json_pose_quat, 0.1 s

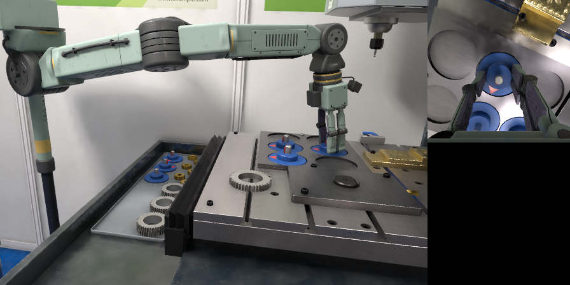R 947 70 885, 18 7 -98, 38 -93 0, 45. Base. Camera 775 -747 1111, -14 95 -29, 99 16 4
{"arm": {"position": [0.947, 0.070, 0.885], "rotation": [0.019, -0.977, -0.192, -0.094], "gripper": 0.045}, "base": [0.000, 0.000, 0.000]}

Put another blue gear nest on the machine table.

{"arm": {"position": [0.948, 0.070, 0.883], "gripper": 0.059}}
